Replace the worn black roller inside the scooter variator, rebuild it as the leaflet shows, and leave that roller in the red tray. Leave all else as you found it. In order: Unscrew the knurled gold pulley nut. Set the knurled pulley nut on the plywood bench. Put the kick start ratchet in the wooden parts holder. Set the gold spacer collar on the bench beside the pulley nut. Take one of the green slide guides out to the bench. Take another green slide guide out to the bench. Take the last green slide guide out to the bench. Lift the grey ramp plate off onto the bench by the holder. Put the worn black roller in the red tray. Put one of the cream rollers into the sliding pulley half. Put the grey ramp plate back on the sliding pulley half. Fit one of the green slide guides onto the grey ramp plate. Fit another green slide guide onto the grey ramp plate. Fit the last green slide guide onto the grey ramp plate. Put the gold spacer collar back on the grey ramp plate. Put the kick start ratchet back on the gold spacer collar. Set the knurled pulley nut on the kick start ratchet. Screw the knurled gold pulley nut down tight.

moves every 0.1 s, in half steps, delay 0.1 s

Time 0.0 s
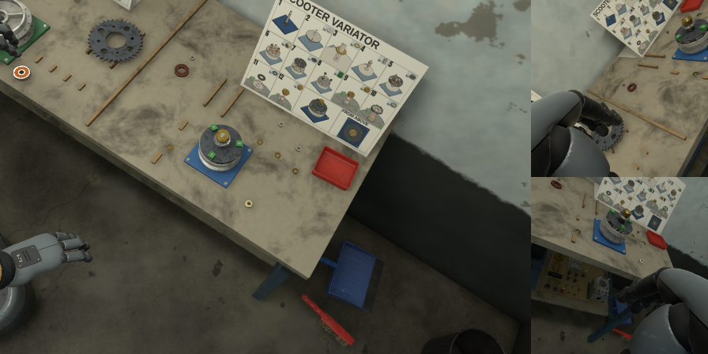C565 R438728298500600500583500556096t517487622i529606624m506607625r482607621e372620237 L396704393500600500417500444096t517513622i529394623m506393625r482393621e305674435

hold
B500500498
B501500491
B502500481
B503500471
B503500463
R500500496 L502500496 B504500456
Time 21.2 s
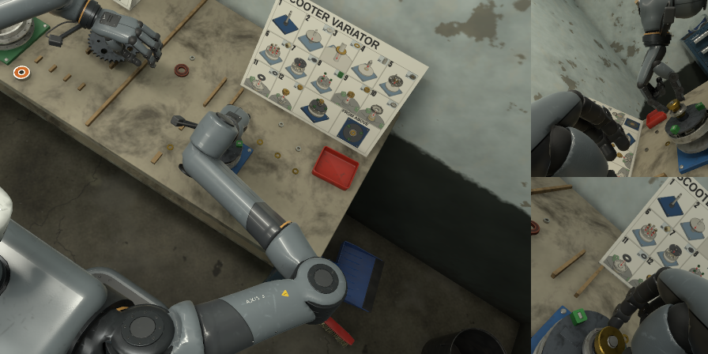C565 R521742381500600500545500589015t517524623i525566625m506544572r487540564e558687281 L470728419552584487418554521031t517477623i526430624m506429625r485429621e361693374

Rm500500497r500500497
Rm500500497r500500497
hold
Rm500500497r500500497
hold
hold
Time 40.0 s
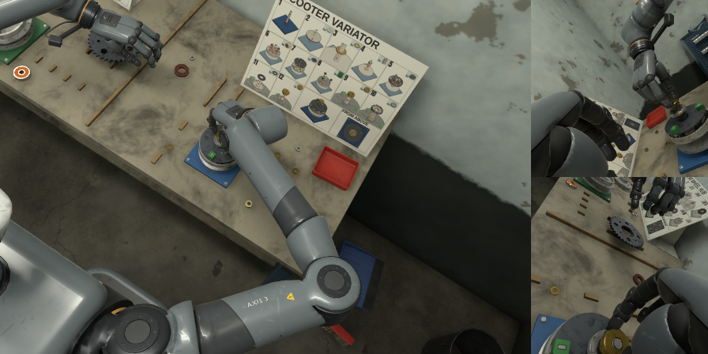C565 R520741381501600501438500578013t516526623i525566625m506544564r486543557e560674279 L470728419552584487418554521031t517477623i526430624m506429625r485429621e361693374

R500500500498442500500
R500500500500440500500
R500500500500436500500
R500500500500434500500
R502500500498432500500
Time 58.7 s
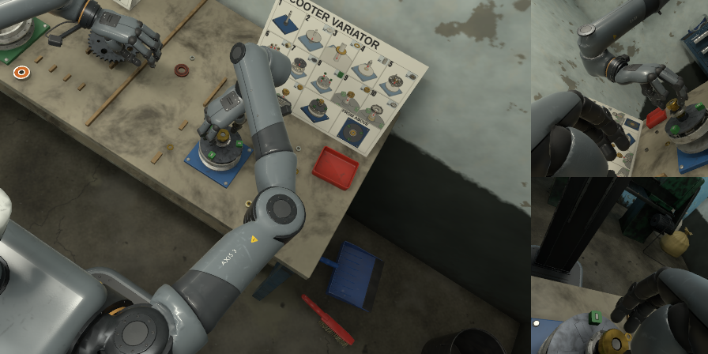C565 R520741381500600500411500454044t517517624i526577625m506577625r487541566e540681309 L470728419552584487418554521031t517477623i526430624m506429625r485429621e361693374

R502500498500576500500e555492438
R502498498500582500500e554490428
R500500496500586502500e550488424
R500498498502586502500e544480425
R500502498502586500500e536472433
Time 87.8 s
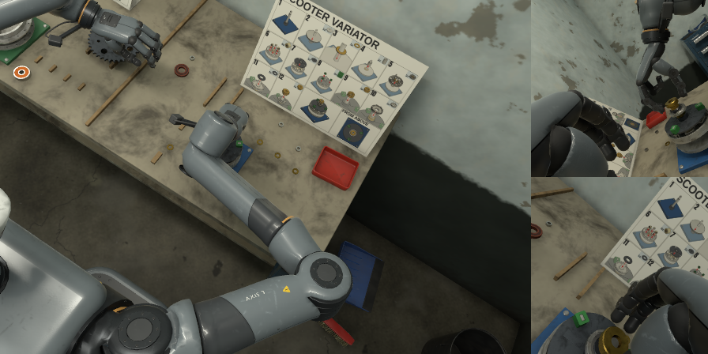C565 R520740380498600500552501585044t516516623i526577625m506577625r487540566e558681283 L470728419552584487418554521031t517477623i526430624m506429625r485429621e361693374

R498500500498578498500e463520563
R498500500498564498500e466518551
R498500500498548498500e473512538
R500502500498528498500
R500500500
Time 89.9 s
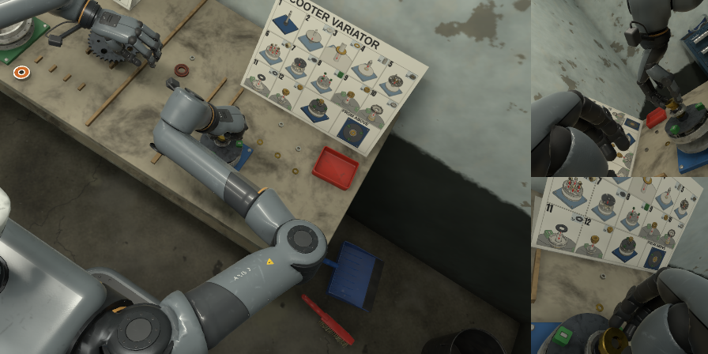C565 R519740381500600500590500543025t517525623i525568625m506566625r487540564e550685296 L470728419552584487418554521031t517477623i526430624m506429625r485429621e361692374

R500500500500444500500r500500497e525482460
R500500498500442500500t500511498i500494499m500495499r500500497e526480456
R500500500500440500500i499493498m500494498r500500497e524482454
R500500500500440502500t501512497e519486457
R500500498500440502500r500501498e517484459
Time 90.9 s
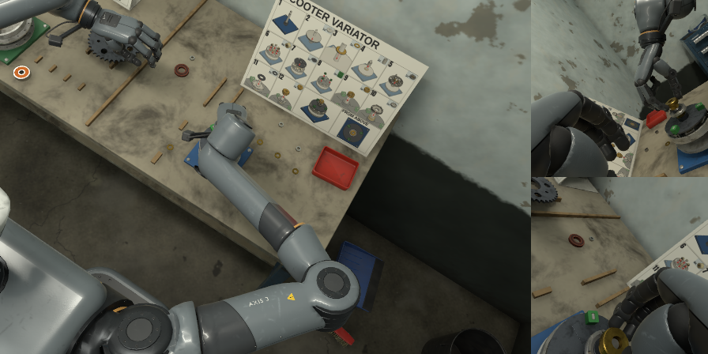C565 R520740381500600500504500600024t517526623i525568625m506566624r487541557e560676277 L470728419552584487418554521031t517477623i526430624m506429625r485429621e361692374

R498500500500440500500
R498500498500440500500
R500500498500440500500
R500500500500440500500
R500500500500440500500
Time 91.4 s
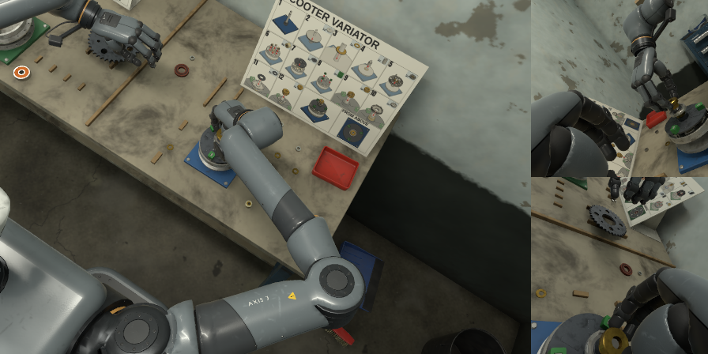C565 R520740381500600500450500587024t517526623i525567624m506566624r486542556e560670278 L470728419552584487418554521031t517477623i526430624m506429625r485429621e361692374

R498500498500440500500
R498500498500440500500
R498500498500440500500
R498500498498438500500
R498500498498438500500
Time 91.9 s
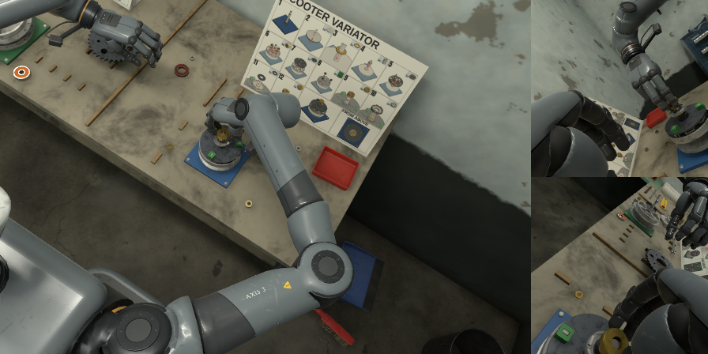C565 R520740381499600501412499547024t517526623i525567624m506566624r486542556e557676286 L470728419552584487418554521031t517477623i526430624m506429625r485429621e361692374

R498500498500440500500e472508550
R500500498500440498500e468504552
R500500500500440498500e464506551
R500500500500440498500e460504553
R500500498500440498500e458502551
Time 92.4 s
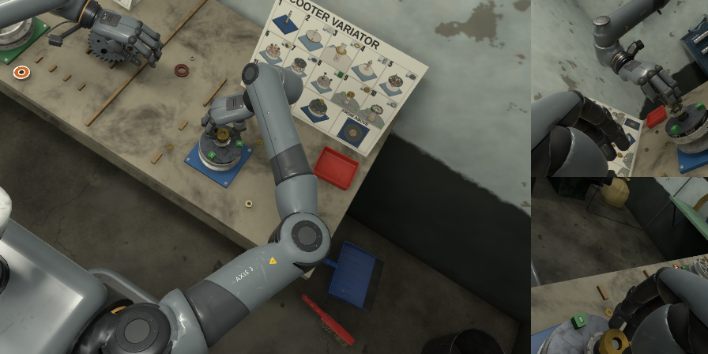C565 R520740381499600500400499492024t517525623i525567624m506566624r486542556e549680300 L470728419552584487418554521031t517477623i526430624m506429625r485429621e361692374

R500502500500444498500e456498549
R500502500500448498500
R500500498500456498500
R500500498498466498500
R500500500498480498500
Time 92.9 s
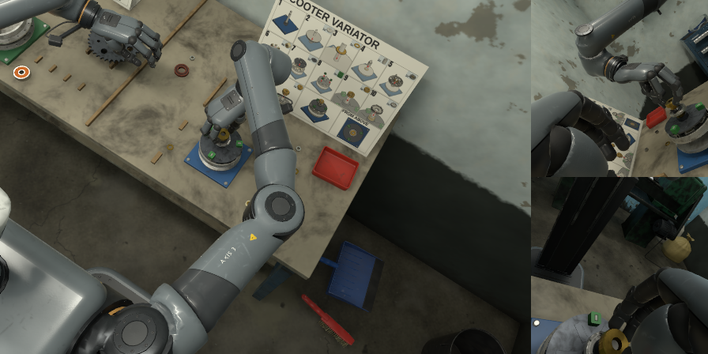C565 R520740381499600500416499445024t517525623i525566624m506565624r486542556e538680311 L470728419552584487418554521031t517477623i526430624m506429625r485429621e361692374

R500500500500492498500
Rt499513497r500501500
hold
Ri500495499m500496499
Rt500506499i500498500m500498500
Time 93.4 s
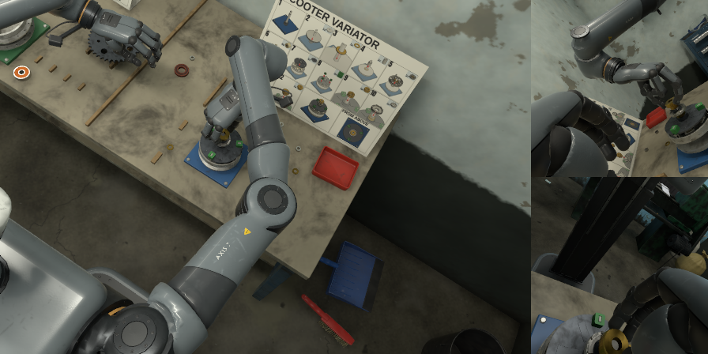C565 R520740381499600500422499437024t516525623i525566624m506565624r486543556e535680313 L470728419552584487418554521031t517477623i526430624m506429625r485429621e361692374

Rt501500500i500501500m500499500r500499500
Rt501499500m500501500
Rt501499500i500502500m500502500
Rt500498500i500502500m500503500
Rt500497500i500504500m500504500
Rt500492500i501508500m500509500r500499504
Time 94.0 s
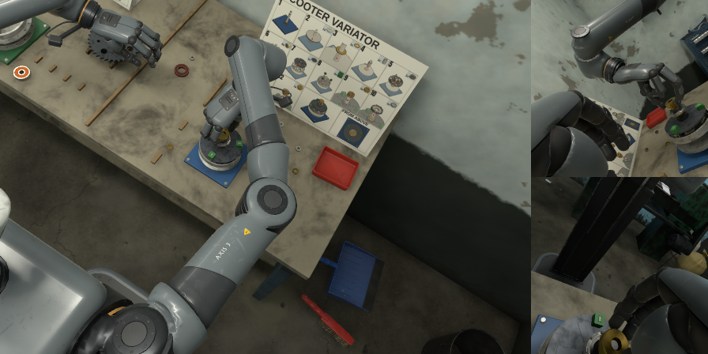C565 R519740381499600500422499437030t517522623i526569624m506568625r486542556e535680313 L470728419552584487418554521031t517477623i526430624m506429625r485429621e361692374

Rt500495500m500508500r500498506
Rm500506500r500498508
hold
Rr500500504
hold
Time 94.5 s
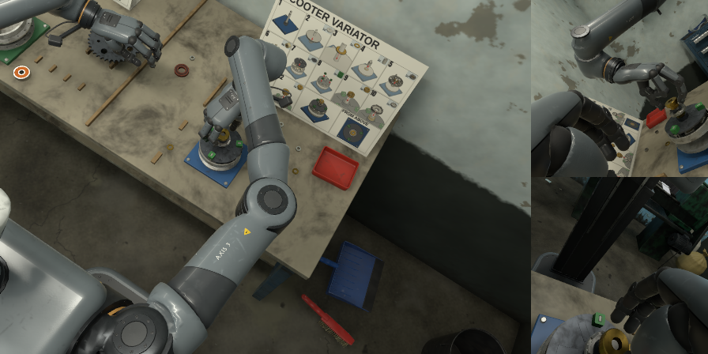C565 R520740381500600500422500438043t517516623i526576624m506577625r487540565e535680313 L470728419552584487418554521031t517477623i526430624m506429625r485429621e361692374

R500500500500508500500
R500498498500518500500r500500501
R500498498500528500500
R500500498500532500500
R500500500500544500500e535496467
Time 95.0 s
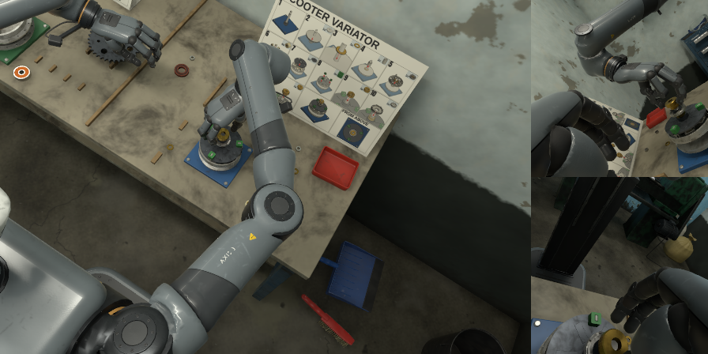C565 R520740381500600500413500450044t517516623i526576624m506577625r487540567e538680311 L470728419552584487418554521031t517477623i526430624m506429625r485429621e361692374

R500498500500560500500e546494454
R500498500500572500500e553494436
R500498498502580502500e554492430
R500500498502586502500e550488426
R500500498500588500500e544480427
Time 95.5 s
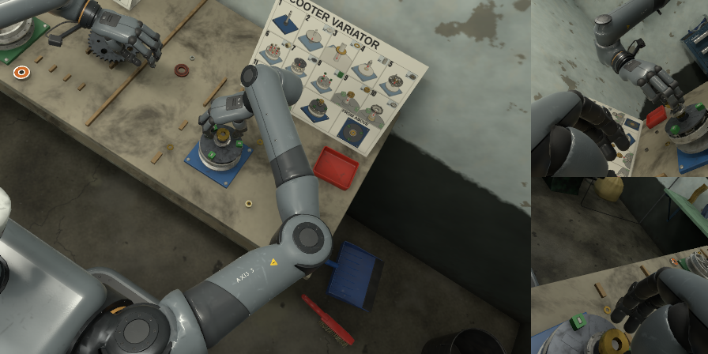C565 R520740381500600500401500511044t517516623i526576624m506577625r487540567e550679298 L470728419552584487418554521031t517477623i526430624m506429625r485429621e361692374

R500502498500586500500e535476435
R500500500502586500500e529468438
R500498500502582500500e520462451
R498500498502576500500e513464461
R498500500502572500500e508482473
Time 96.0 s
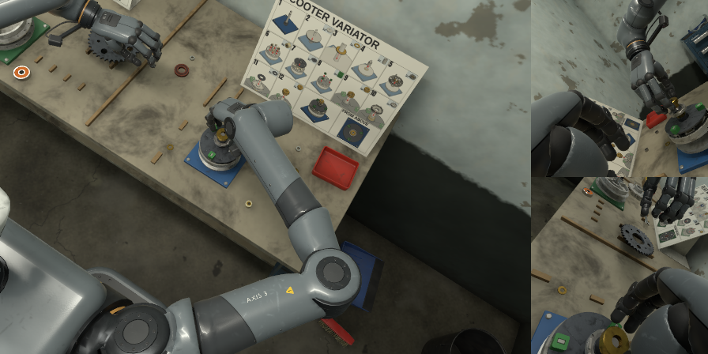C565 R520740381500600499438501578044t517516623i526576624m506577625r487540567e559671281 L470728419552584487418554521031t517477623i526430624m506429625r485429621e361692374

R498500500502572500500e508508477
R498500500502574500500
R498498500502580500500
R498500500502584500500
R500500502502586500500
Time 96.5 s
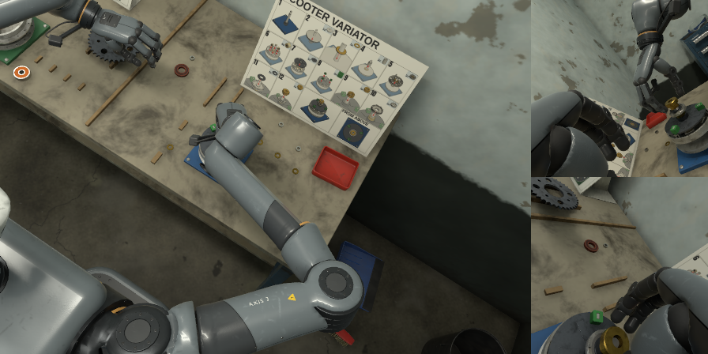C565 R520740380499600499504501600044t517516623i526576624m506577625r487540567e560673277 L470728419552584487418554521031t517477623i526430624m506429625r485429621e361692374

R500500502500586500500e485524543
R500500502498586498500e477516556
R500500502498586498500e471518564
R500500500500582498500e467520564
R498502498498574498500e465520557
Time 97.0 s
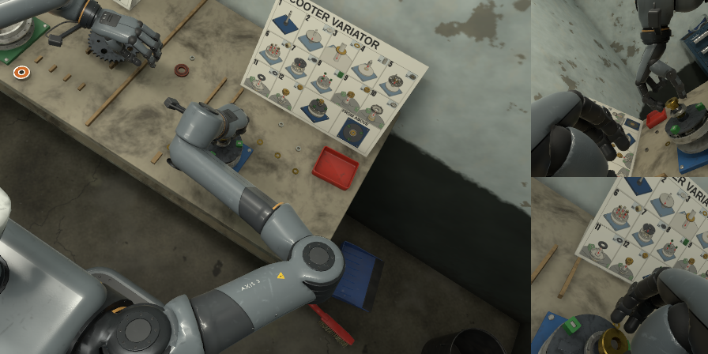C565 R519740381499600501574501567044t517516623i526576624m506577625r487540567e556680288 L470728419552584487418554521031t517477623i526430624m506429625r485429621e361692374

R498500500498558498500e468514548
R500500500498542498500
R500500498498524500500
hold
hold
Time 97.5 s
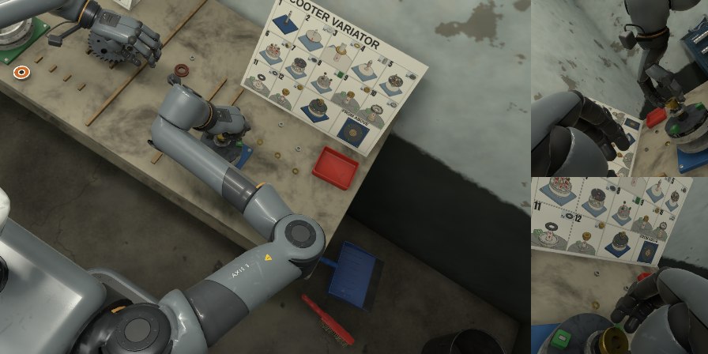C565 R519740381499600501595501532044t517516623i526576624m506577625r487540567e549684298 L470728419552584487418554521031t517477623i526430624m506429625r485429621e361692374

Rt500502500i500498500m500498500
R500500500t500505500i500496500m500495500
Ri500496500m500495500
Rt500505500i500496500m500495500
Rt500504500i500496500m500495500
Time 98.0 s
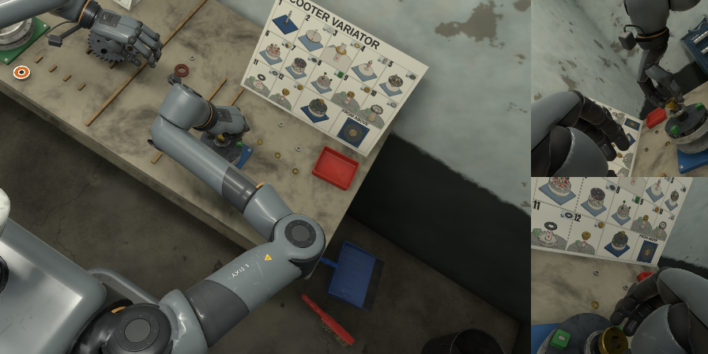C565 R519740381499600500595500532035t517520623i526573624m506572625r487540567e549684298 L470728419552584487418554521031t517477623i526430624m506429625r485429621e361692374

Rt500504500i500496500m500495500
Rt500504500i500496500m500495500
Rt500504500i500496500m500495500
Rt501500500i500501500m500499500
R500500500500492500500t501505499i500498500m500498499r500500499
R500500500500480500500t501510498i500496499m500496498r500500497
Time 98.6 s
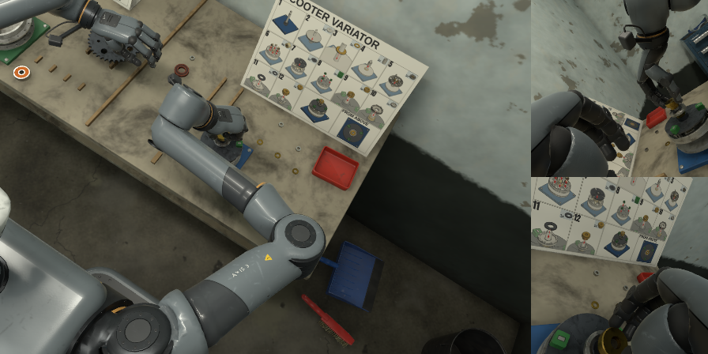C565 R519740381499600500595500533027t517524624i526569625m506567625r487540567e549684298 L470728419552584487418554521031t517477623i526430624m506429625r485429621e361692374

R500500500500466500500t501513497i500494499m500494498
R500500500500454500500m500494498r500500497
R500500500500446500500t500513497i499493499m500493498r500500497
R500500500500442500500i499493498r500500497e525480458
R500500500500440500500r500500497e526480454
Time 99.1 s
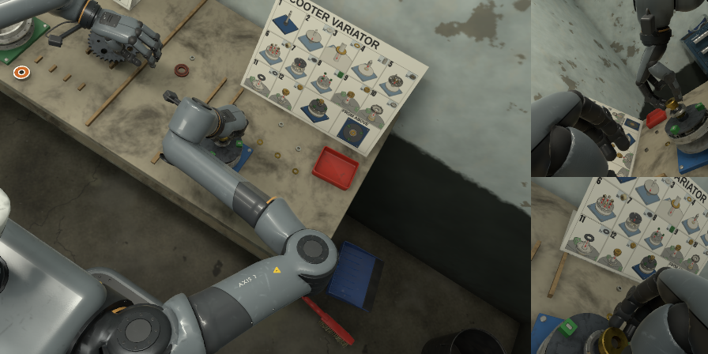C565 R520740381500600500575500566024t517526623i525568625m506566625r487540562e554682291 L470728419552584487418554521031t517477623i526430624m506429625r485429621e361692374

R500500500502440500500r500500497e522484456
R498500498502442502500
R498500498500442502500t501513497r500501498
R500500500500440500500
R498500500500440500500
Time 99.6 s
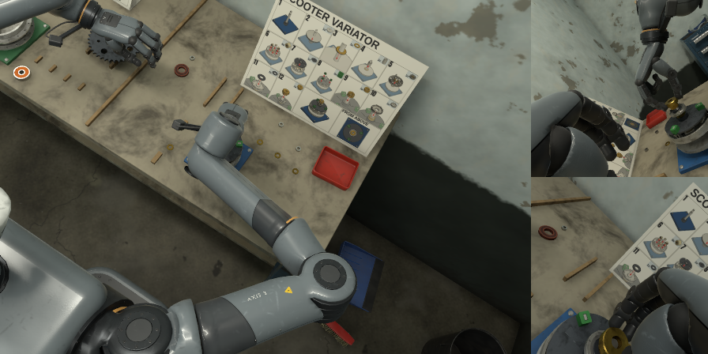C565 R520740381500600500528500596024t516526623i525568624m506566625r487541558e559677280 L470728419552584487418554521031t517477623i526430624m506429625r485429621e361692374

R498500500500442502500r500501499
R498500500500440502500
R500500498500440500500e500468498 Le498500500
R498500500500440500500r500501499
R500500498500440500500
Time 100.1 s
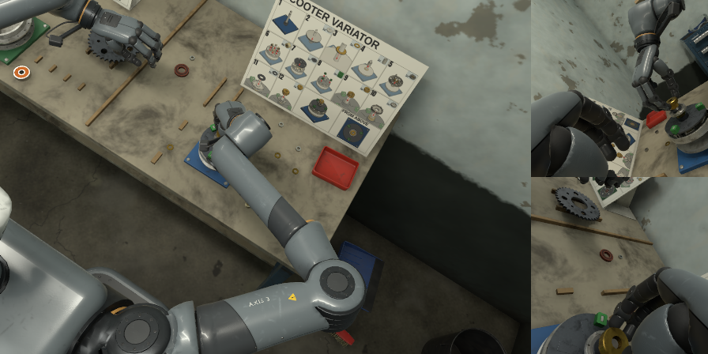C565 R520740381500600500473500596024t516526623i525568624m506566625r487542557e560671277 L470728419552584487418554521031t517477623i526430624m506429625r485429621e361692374

R500500498500440500500
R500500498500440500500
R498500498500440500500
R498500498500440500500
R498500498500440500500
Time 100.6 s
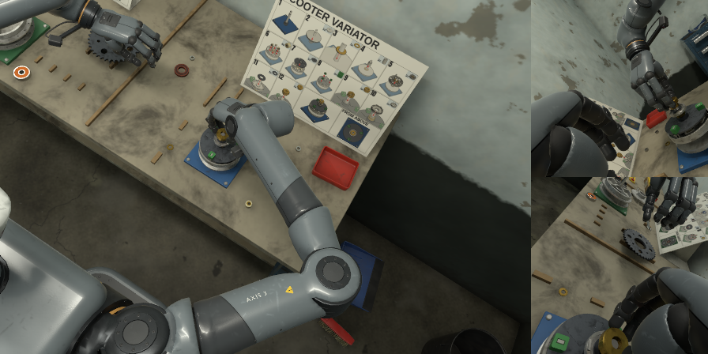C565 R520740381500600500426500567024t516526623i525568624m506566625r486543557e559671281 L470728419552584487418554521031t517477623i526430624m506429625r485429621e361692374

R498500500498440500500
R498500500498440500500
R500500498500440500500e474514550
R500500498500440500500e470508552
R498500500500440498500
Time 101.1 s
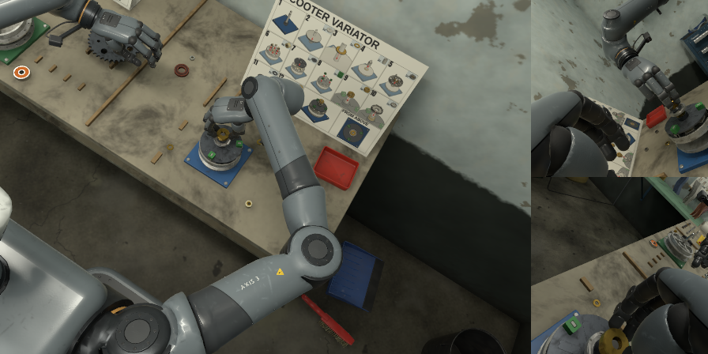C565 R520740381499600500401499517024t516526623i525567624m506566625r486543557e554677292 L470728419552584487418554521031t517477623i526430624m506429625r485429621e361692375

R498500500500440498500
R500500498500440500500t503513497m500493497
R500500500500440500500
R498500500500444498500
R498500498500450498500e461494541
